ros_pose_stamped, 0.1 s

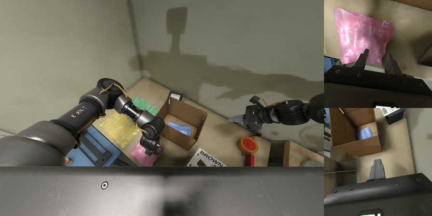R 388 -364 278, 29 50 -82, 87 -50 0, 0. L 272 55 84, 0 1 -100, -53 -85 0, 50. Base. Head 0 56. Camera 121 0 783, 56 0 -83, 0 -100 0
right_pose: {position: {x: 0.3884, y: -0.3641, z: 0.2783}, orientation: {x: -0.825, y: -0.476, z: -0.263, w: 0.151}}
right_gripper: {position: 0.0000}
left_pose: {position: {x: 0.2715, y: 0.0547, z: 0.0843}, orientation: {x: -0.961, y: 0.278, z: 0.002, w: 0.003}}
left_gripper: {position: 0.0501}
base: {forward: 0.0000, left: 0.0000, turn_left: 0.000}
head: {pan: 0.001, tilt: 0.977}

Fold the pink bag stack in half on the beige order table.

right_pose: {position: {x: 0.3884, y: -0.3642, z: 0.2781}, orientation: {x: -0.826, y: -0.476, z: -0.263, w: 0.151}}
right_gripper: {position: 0.0001}
left_pose: {position: {x: 0.2597, y: 0.0375, z: 0.0502}, orientation: {x: -0.962, y: 0.274, z: 0.002, w: 0.003}}
head: {pan: 0.004, tilt: 0.978}
